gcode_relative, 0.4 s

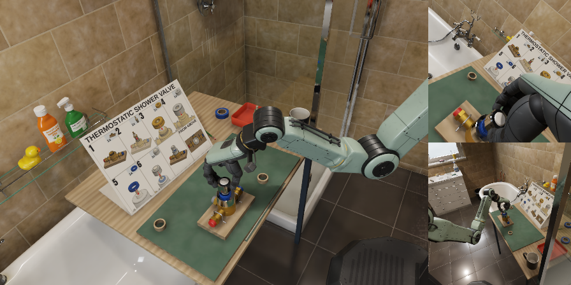R 642 292 975, 0 0 -100, 100 0 0, 32, tips 19 28 149, 31 79 150, 8 80 150, -13 51 67. Camera 342 872 1691, 36 -67 -65, -91 -41 -9

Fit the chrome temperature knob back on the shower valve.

G91 G1 X0.6 Y-0.4 Z-5.1 A0.0 B0.0 C0.0 S17.4
